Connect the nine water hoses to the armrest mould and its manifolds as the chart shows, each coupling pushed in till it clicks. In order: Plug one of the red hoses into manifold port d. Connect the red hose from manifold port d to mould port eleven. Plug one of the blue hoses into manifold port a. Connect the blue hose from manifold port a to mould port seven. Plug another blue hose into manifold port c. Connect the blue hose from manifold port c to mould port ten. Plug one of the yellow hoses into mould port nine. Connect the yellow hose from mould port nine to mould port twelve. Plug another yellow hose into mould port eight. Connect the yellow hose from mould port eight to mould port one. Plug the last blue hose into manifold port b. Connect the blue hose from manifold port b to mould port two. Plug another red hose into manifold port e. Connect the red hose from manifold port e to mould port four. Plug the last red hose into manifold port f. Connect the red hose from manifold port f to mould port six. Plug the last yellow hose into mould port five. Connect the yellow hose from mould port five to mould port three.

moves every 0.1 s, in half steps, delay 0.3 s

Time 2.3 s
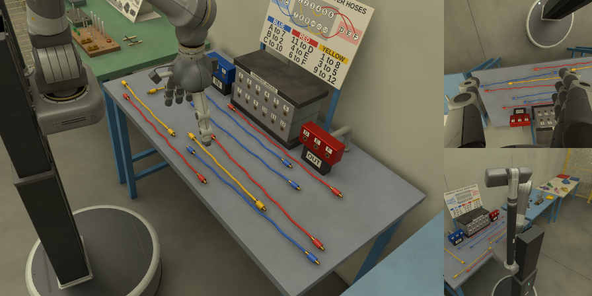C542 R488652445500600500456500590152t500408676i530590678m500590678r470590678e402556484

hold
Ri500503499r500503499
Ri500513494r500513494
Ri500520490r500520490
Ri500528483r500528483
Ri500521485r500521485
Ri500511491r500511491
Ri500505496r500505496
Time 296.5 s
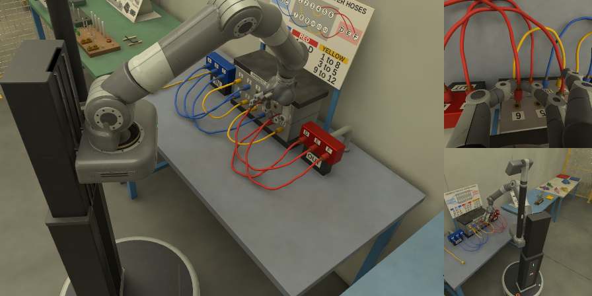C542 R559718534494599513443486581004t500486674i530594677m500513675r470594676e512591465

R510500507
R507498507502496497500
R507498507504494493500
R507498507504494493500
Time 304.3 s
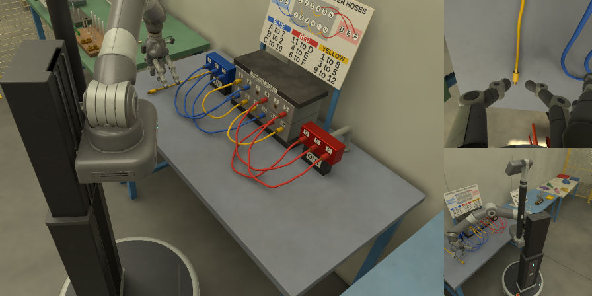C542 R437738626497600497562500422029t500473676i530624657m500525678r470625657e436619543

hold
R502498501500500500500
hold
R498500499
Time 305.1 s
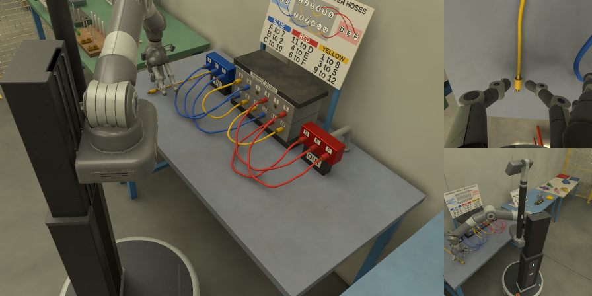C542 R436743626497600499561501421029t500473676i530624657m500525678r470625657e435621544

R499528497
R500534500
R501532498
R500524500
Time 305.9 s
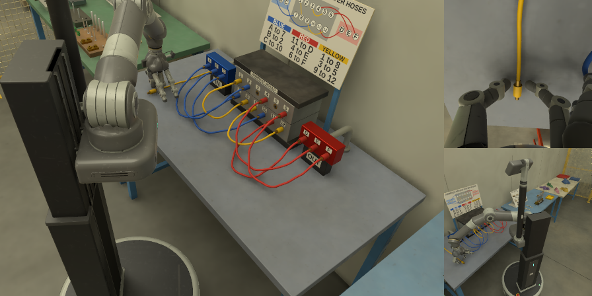C542 R436752626497600499561501421029t500473676i530624657m500525678r470625657e435627545

R501504498502500501500t500505500m500496500
R503504499503500502500
R503504499504500505500t500505500
R501506498506500506500t500505500m500496501
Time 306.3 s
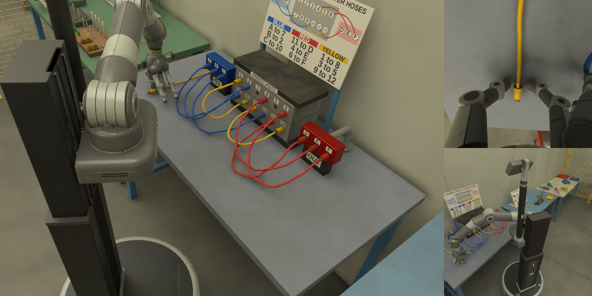C542 R436753626497600500561502421027t500474676i530624657m500524678r470625657e436627545

R501506498507500504500t500505500
R499508497507500504500t500505500m500497501
R498508499t500505500m500496501
Rt500505500
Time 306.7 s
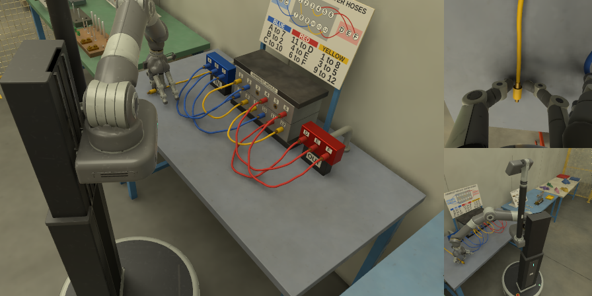C542 R437752626494600503561506421016t500480676i530624657m500519677r470625657e438624545

Rt500505500m500497501
Rt500504498m500495498r500499501
Rt500515493i500495504m500478490r500494505
Rt500524487i500493506m500464481r500493506
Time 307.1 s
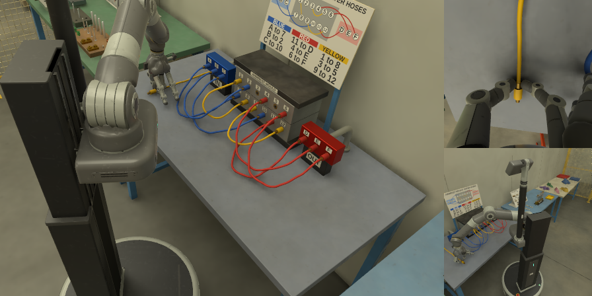C542 R437752626493600505561508421008t500485676i530625657m500516678r470625657e439623544

Rt500527486i500493506m500461478r500492506
Ri500492506r500492506
Ri500492506r500492506
R498506499501500503500i500492506r500492505
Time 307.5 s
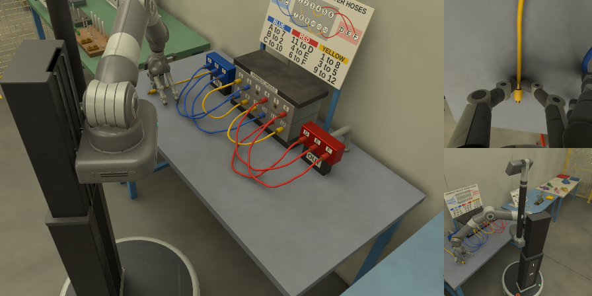C542 R437753626493600505561508421004t500487675i530620660m500514676r470618662e439624544

R497496501497500501500i500492506r500492505
R494476501492500495500r500492505
R491450496490496493500i500492505r500492505
R487424487493492496500i500492505r500492505
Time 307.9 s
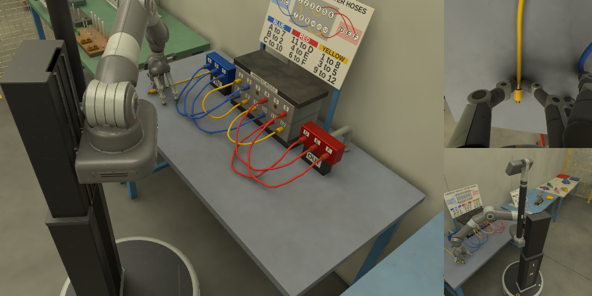C542 R437752626493600503561507421004t500487675i530616664m500514676r470608669e438624545

R487424468497482501500i500492505r500493503
R485446442496472502500i500492505e512424470
R495464423496468502500i500492505r500497501e518424464
R513468411497468501500i500492504r500498501e520420458
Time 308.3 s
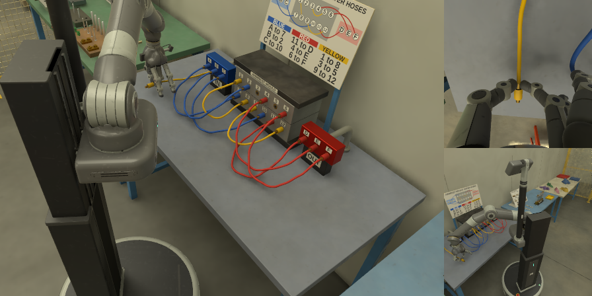C542 R434739623496600499567501426004t500487675i530606670m500514676r470599675e435615541

R527466403496470499500
R534466403496472499500
R539468404498474499500
R539468404498476499500
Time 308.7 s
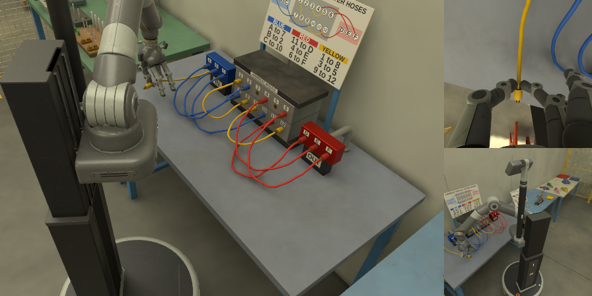C542 R436731604497600496583501444004t500487675i530597676m500514676r470595676e439597532

R541468405497476498500
R540470406497476498500
R541470407497478498500
R542468406497478498500
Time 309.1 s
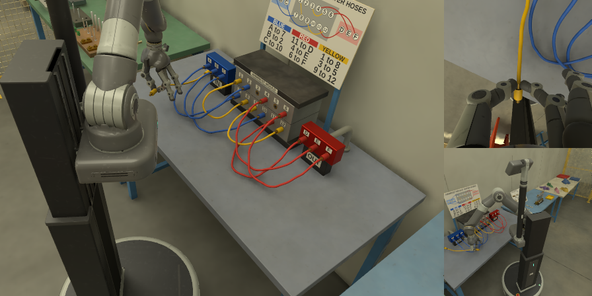C542 R445724583499600495592500461004t500487675i530596676m500514676r470595676e444582520

R544468407498478499500
R546468408498476499500
R547470409497476498500
R551470411497476498500
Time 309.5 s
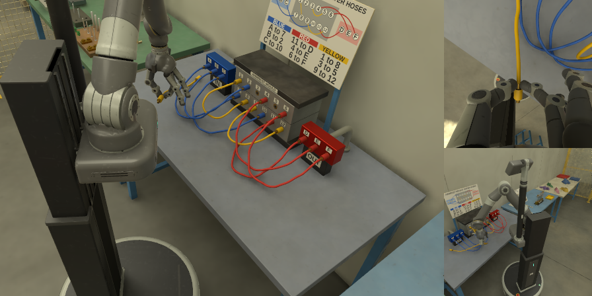C542 R454718562501600495597498478004t500487675i530596676m500514676r470595676e448570505

R554470413498474499500
R559470417498474499500
R562470419497472498500
R566470421497472498500
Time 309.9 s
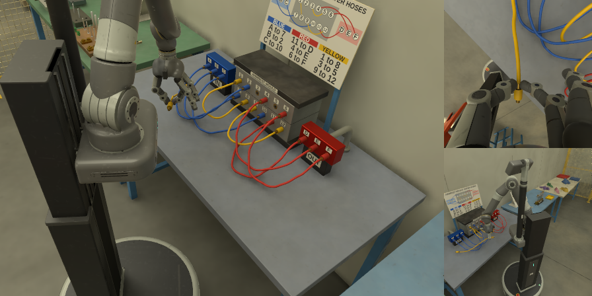C542 R465711543503600495600497497004t500487675i530596676m500514676r470595676e450562489

R569472423499470497500
R574472427499470497500
R576472430498468499500
R579474437497468498500
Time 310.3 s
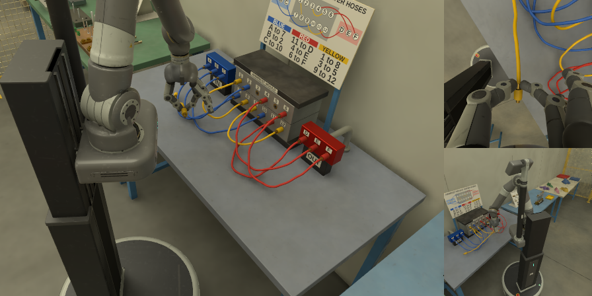C542 R479705525505600496598496519004t500487675i530596676m500514676r470595676e450557474

R584476440498468496500
R588476445499466497500
R590476449499466497500
R593478453499464497500
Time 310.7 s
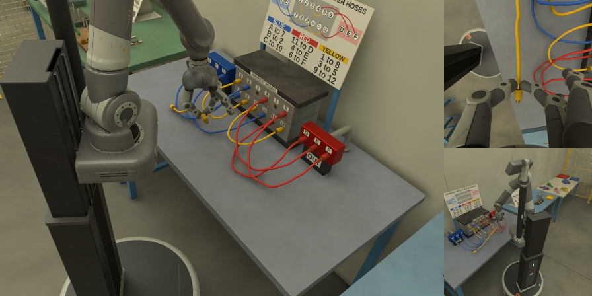C542 R497699511507600497590495543004t500487675i530596676m500514676r470595676e449555464

R596480460499464497500
R599480462499464497500
R600482467499464497500
R598484471501464496500
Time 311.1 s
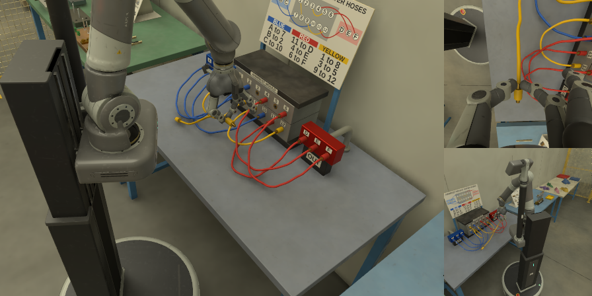C542 R518694500509600500575493565004t500487675i530596676m500514676r470595676e453555462

R594486477501464496500
R589488481499464497500
R583490487501462498500
R574494493501462498500
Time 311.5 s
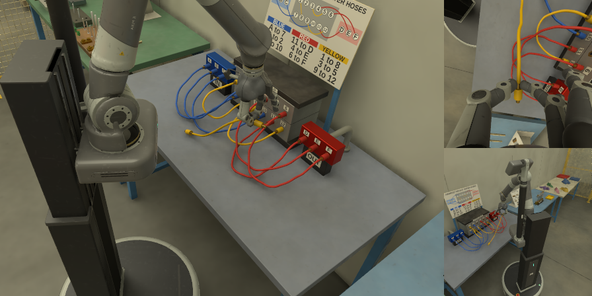C542 R539690494510599503554492583004t500487675i530596676m500514676r470595676e463558463

R563498498502464497500
R554500504502464497500
R546504513503464499500
R536510521503464499500
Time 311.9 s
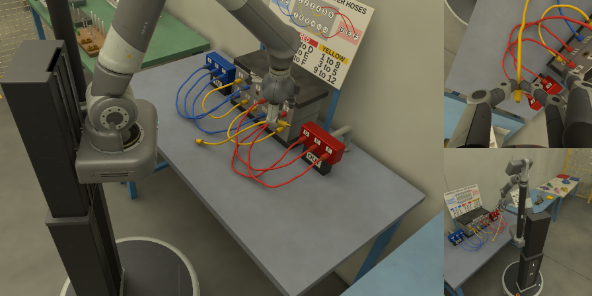C542 R556689492509599507528491595004t500487675i530596676m500513676r470595676e474561463

R523516531503464499500
R510518540503464499500
R494524553502464501500
R475534565502464501500
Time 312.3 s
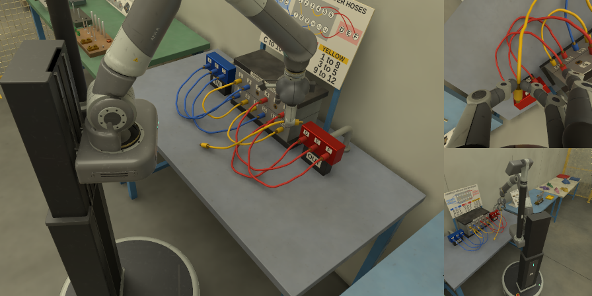C542 R564691497506599511501489599004t500487675i530596676m500513676r470595676e483566463

R461538575502464501500
R453540579502466501500
R449542582502468501500
R450544584502470501500
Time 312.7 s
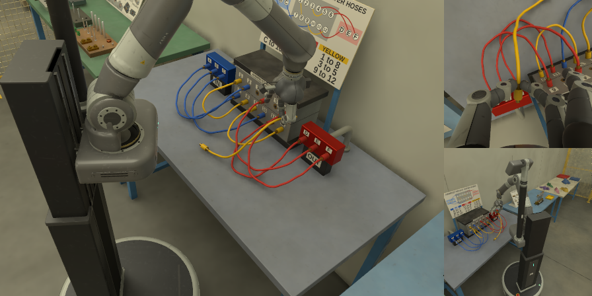C542 R559698511502599513473488596004t500487675i530596676m500513676r470595676e488569466

R453546584502470501500e518526545
R460546584502470501500
R477544576501476503500
R502540559500484500500
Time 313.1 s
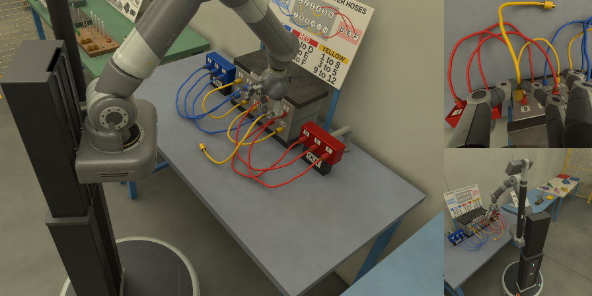C542 R548708529497599514451487586004t500487675i530596676m500513676r470595676e492574474

R518530538
R519518522502498501500
R512508510
hold
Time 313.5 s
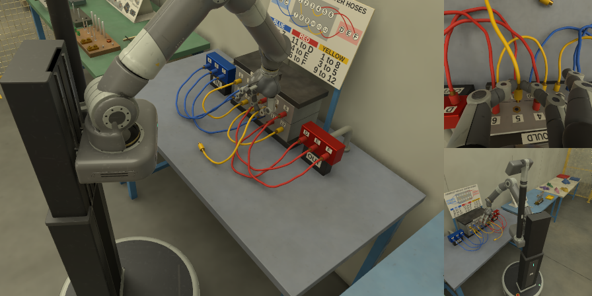C542 R547717543495599512440487579004t500487675i530596676m500513676r470595676e498582483

hold
hold
R503500499501502498500
R508500503
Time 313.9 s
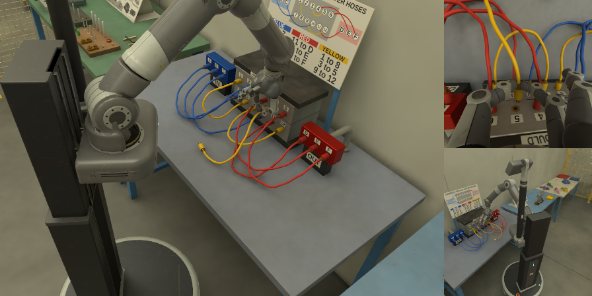C542 R549718544494599513440486579004t500487675i530596676m500513676r470595676e500584483

R509498504500504500500
R509498504500504500500
R511500505501504498500
R511500505501504498500
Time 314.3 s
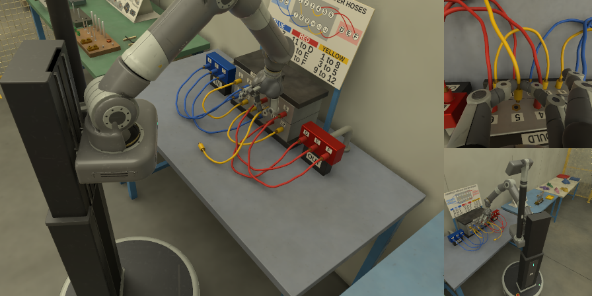C542 R550718545495599513442486580004t500487675i530596676m500513676r470595676e500585484

R508500505
R508500505500502500500
R508500505
R508498505501498498500
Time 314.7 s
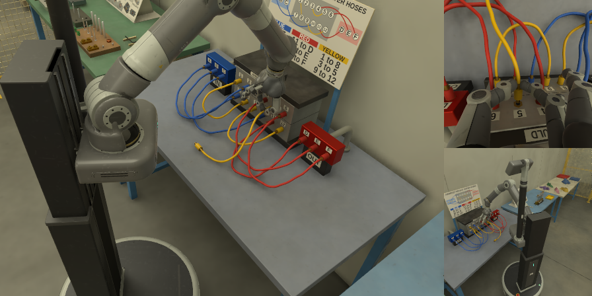C542 R552718546496599514443486581004t500487675i530596676m500513676r470595676e500585484

R507498507502496497500
R507498507502494497500
R509498508503494495500
R512498510503494495500
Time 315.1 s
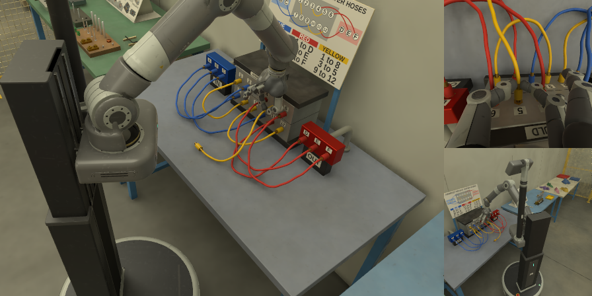C542 R554718547496599514443486581004t500487675i530596676m500513676r470595676e501586485

R512496510502496497500
R514496511502496497500
R516496513
R519496515
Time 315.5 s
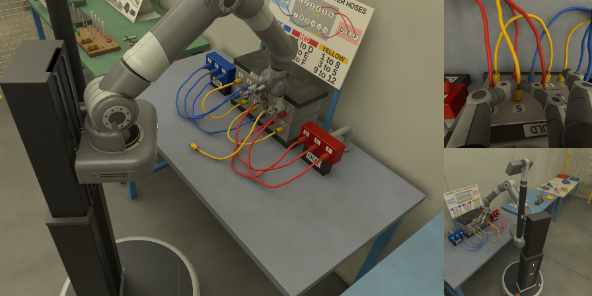C542 R555718548498599516439486578004t500487675i530596676m500513676r470595676e502587484

R522496517
R521498519
R522498517
R502500501500500500500
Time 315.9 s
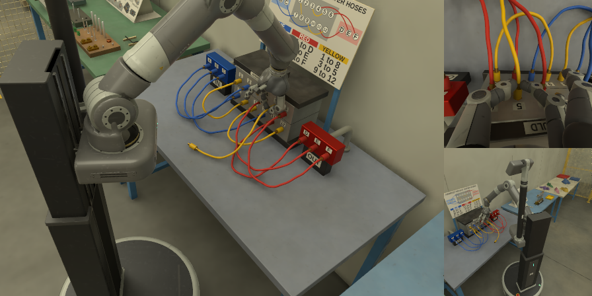C542 R556718549498599516439486578004t500487675i530596676m500513676r470595676e502588485

R502498501501500498500
hold
R503498502
hold
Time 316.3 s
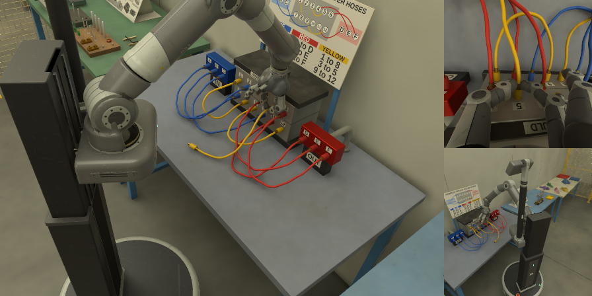C542 R556718549497599516438486578004t500487675i530596676m500513676r470595676e502587484

hold
R500496500501500498500
R497496498
hold
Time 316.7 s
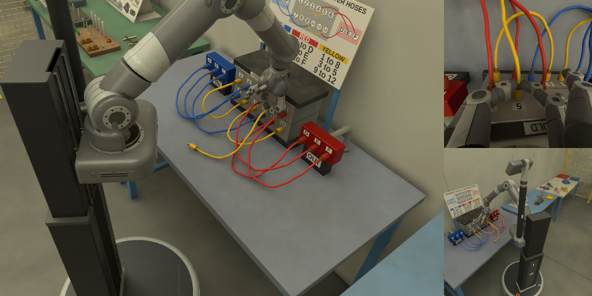C542 R556718548498599516438486578004t500487675i530596676m500513676r470595676e502587484

hold
R497498498t500526486i500499500m500463479
R495496497t500517491i500507497m500473486r500508496
R495494497t500500498i500519489m500494497r500517491
R493492496t500488500i500519489m500509501r500527482
R491486492t500487501i500516489m500512502r500522484
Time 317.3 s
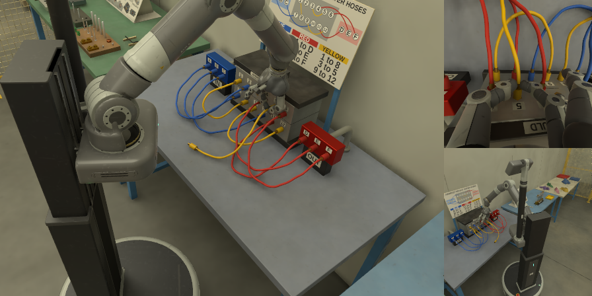C542 R556717548499599516438486578004t500486675i530596676m500513676r470596676e502586484

R488476490500502500500t500487501i500514489m500514503r500514489
R470458483500512500500t500494500m500507501
R450444477497522501500t500498500m500502500
R431454474494530501500
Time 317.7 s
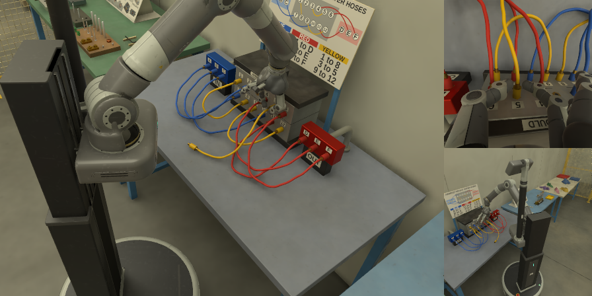C542 R554714547499599516439486578025t500475676i530618662m500523678r470623658e500584482

R422476473493534503500t500501500m500499500
R423492476493536503500
R426494478493536503500
R429496480493534503500
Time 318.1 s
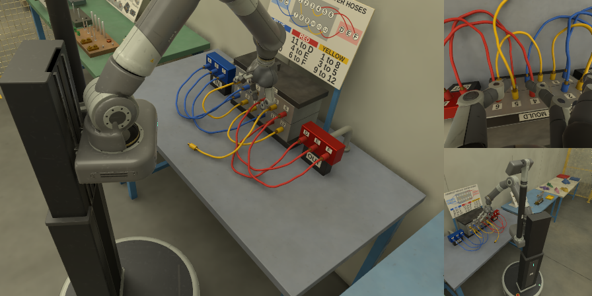C542 R540705542502599514457488589029t500473676i530624657m500525678r470625657e486572480

R431498481493534503500
R433500482495534504500
R435500482495534504500
R437504480495536504500
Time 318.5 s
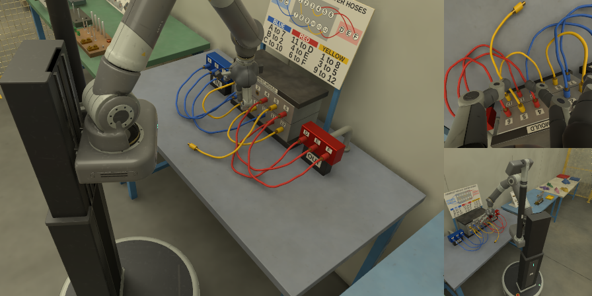C542 R525704537504600509483492598028t500473676i530624657m500525678r470625657e474566480

R437508483495536504500
R442522483497534505500
R446534484497534505500
R453548484497534505500
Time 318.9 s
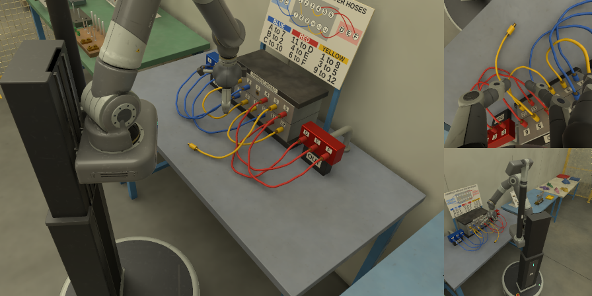C542 R510705533503600505511494599028t500473676i530624657m500525678r470625657e465562480

R457556489497534505500
R460562488497536505500
R460568488497536505500
R460576488499534504500
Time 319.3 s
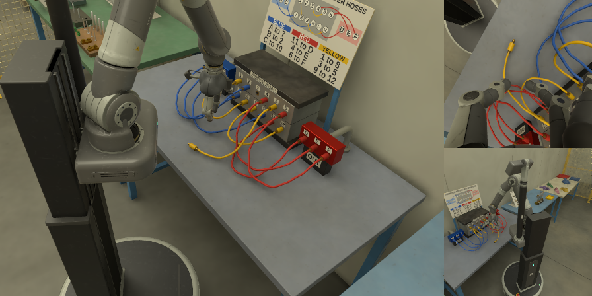C542 R500715530501600502537498593028t500473676i530624657m500525678r470625657e465564485

R463580488499532504500
R473574490501522503500
R484564495502512501500
R492544497
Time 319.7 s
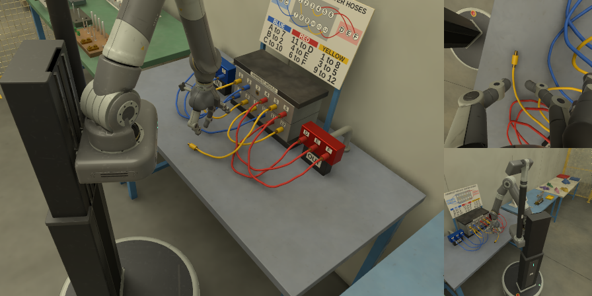C542 R491732527497600501560501580028t500473676i530624657m500524678r470625657e470571497

R498526499
hold
R500502500500500500500
hold
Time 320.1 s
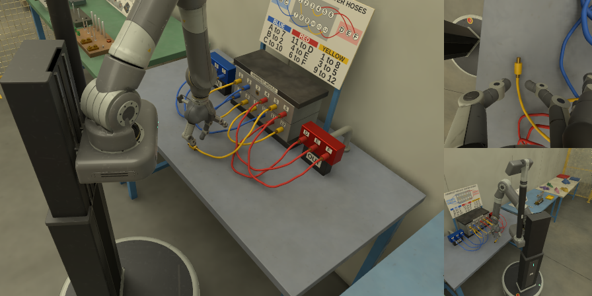C542 R489742526497600501565501576028t500473676i530624657m500524678r470625657e475578503

hold
R498508499
R498518499
R500530500
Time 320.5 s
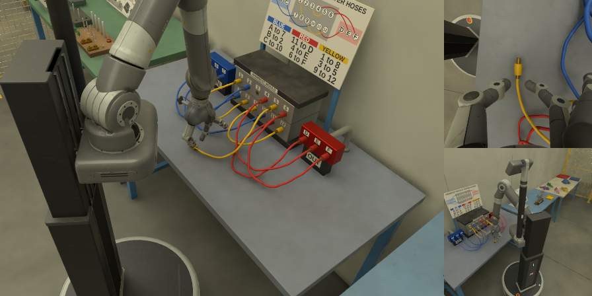C542 R489743527497600501565501576028t500473676i530624657m500524678r470625657e476579503

R502534501
R501532498
R501524498
R498516499
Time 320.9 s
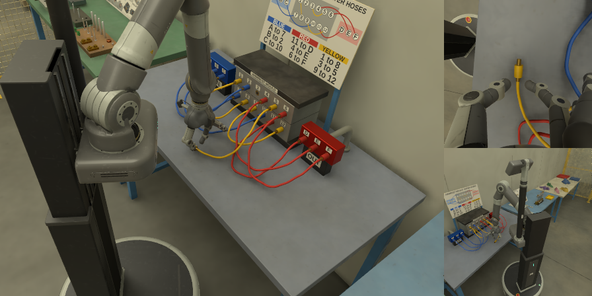C542 R489749526497600501565501576028t500473676i530624657m500524678r470625657e479583507

R500510500
hold
hold
R500502500499500502500t500504500m500497500
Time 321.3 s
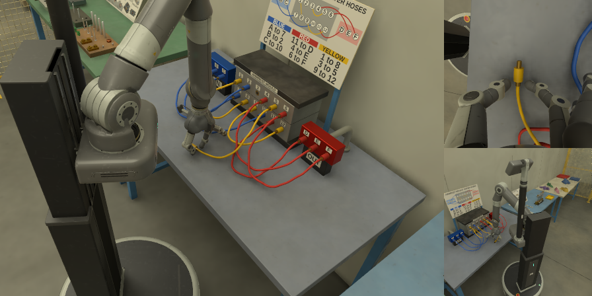C542 R489753527497600501565501576027t500473676i530624657m500524678r470625657e481586509

R500502500498500503500m500496500
R500504500495500504500t500504500
R501504498494500506500t500504500m500496500
R499506497494500506500t500504500m500497501
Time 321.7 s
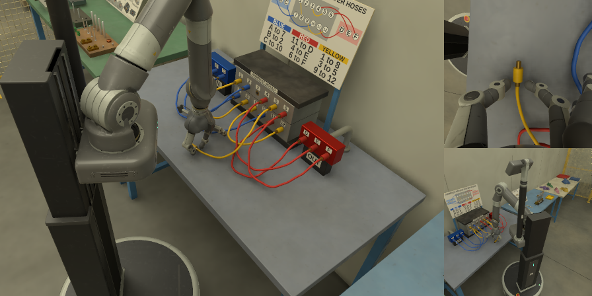C542 R489753527496600501565502576024t500476676i530624657m500522677r470625657e481587509

R499506497494500506500t500504500m500497501
R498506496495500504500t500504500m500497501
R497506498496500502500t500504500m500497501
Rt500504500m500497501
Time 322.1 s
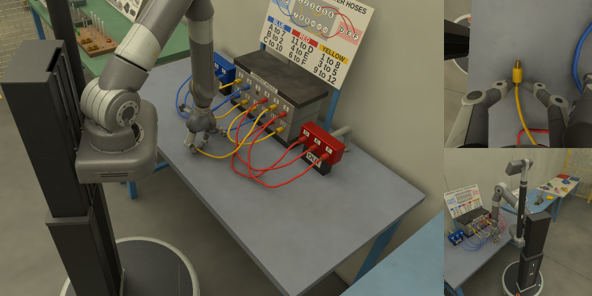C542 R489753527493600497564507576015t500480676i530624657m500518677r470625657e481587510

Rt500504500m500498501
Rt500499500m500498501
Rt500508496i500498502m500488495r500497503
Rt500518491i500494505m500473487r500493506
